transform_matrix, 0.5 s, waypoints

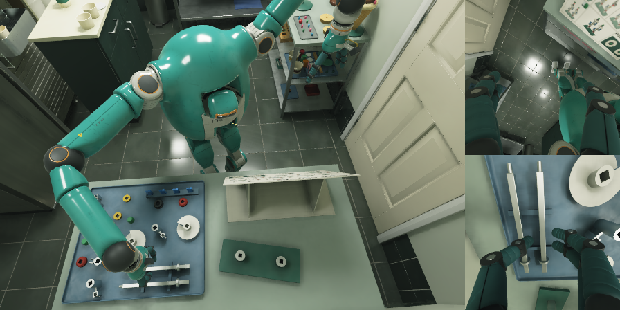R 462 -512 75, 0 -1 -100, -87 49 0, 29, tips 0 -23 145, 12 23 146, -12 23 146. L 300 321 360, 0 0 -100, 0 -100 0, 126, tips 0 75 145, 12 -74 147, -12 -74 147. Base. Camera 703 -310 939, -44 26 -86, 55 84 -3
right matrix: -0.493 -0.870 -0.004 0.462 -0.870 0.493 -0.005 -0.512 0.006 0.001 -1.000 0.075; gripper: 0.029; thumb: 0.000 -0.023 0.145; index: 0.012 0.023 0.146; middle: -0.012 0.023 0.146
left matrix: 1.000 -0.003 0.003 0.300 -0.003 -1.000 -0.001 0.321 0.003 0.001 -1.000 0.360; gripper: 0.126; thumb: 0.000 0.075 0.145; index: 0.012 -0.074 0.147; middle: -0.012 -0.074 0.147
base: 0.000 0.000 0.000

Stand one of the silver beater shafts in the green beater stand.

right matrix: -0.501 -0.866 -0.004 0.462 -0.866 0.501 -0.004 -0.513 0.006 0.002 -1.000 0.029; gripper: 0.030; thumb: 0.000 -0.024 0.145
